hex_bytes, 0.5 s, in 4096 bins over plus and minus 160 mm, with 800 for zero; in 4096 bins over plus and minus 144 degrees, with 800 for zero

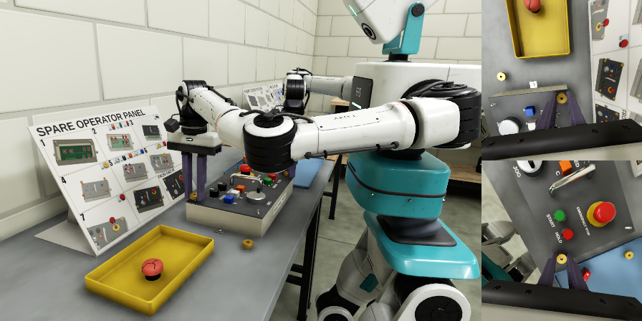R 162 333 967, 0 100 0, -57 0 82, 24. L -109 334 768, 0 100 0, -94 0 34, 24. Base. Camera 407, 1 30 96, 100 -3 0

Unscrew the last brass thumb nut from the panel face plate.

7F98057FE8017FF64EB84804803807802801653B27800800800
